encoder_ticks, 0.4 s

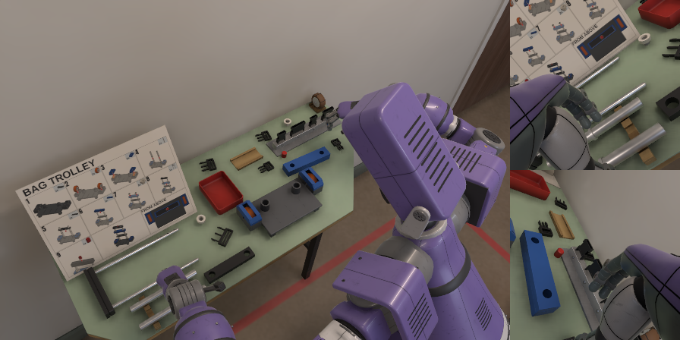R joints 15 66 19 114 75 -59 -14, 470 -384 113, 17 -3 -98, 89 44 14, 54, tips 15 12 124, 23 81 125, 6 81 125, -10 40 66. L joints 84 85 -68 110 77 -43 10, 485 361 82, 1 0 -100, -95 31 -1, 54, tips 15 -12 124, 24 -81 125, 6 -81 126, -10 -40 66. Torso joints 409. Base. Camera 59 634 1223, 37 -49 -79, -77 -63 3
2221,2803,2268,3342,2896,1381,1893,54,15,12,124,23,81,125,6,81,125,-10,40,66,3004,3016,1274,3300,2925,1560,2165,54,15,-12,124,24,-81,125,6,-81,126,-10,-40,66,409,0,0,2048

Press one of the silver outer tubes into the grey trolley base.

2222,2804,2267,3343,2896,1381,1894,54,15,11,124,23,82,125,6,82,125,-10,40,65,2996,3015,1269,3294,2906,1564,2187,54,15,-12,124,24,-82,125,6,-81,126,-10,-41,65,409,0,0,2048
